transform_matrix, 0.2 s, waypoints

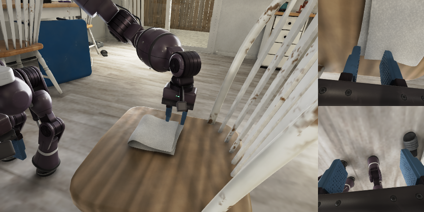R 546 -220 533, 0 0 -100, 0 -100 0, 94. L 805 161 507, -6 0 -100, -99 -10 6, 36. Camera 932 -378 836, -29 83 -47, 94 35 5
right matrix: 1.000 -0.001 -0.001 0.546 -0.001 -1.000 0.001 -0.220 -0.001 -0.001 -1.000 0.533; gripper: 0.094
left matrix: 0.103 -0.993 -0.056 0.805 -0.995 -0.103 -0.003 0.161 -0.003 0.056 -0.998 0.507; gripper: 0.036

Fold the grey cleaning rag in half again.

right matrix: 1.000 -0.001 -0.002 0.546 -0.001 -1.000 0.001 -0.220 -0.002 -0.001 -1.000 0.533
left matrix: 0.103 -0.993 -0.054 0.805 -0.995 -0.103 -0.002 0.161 -0.003 0.054 -0.999 0.498
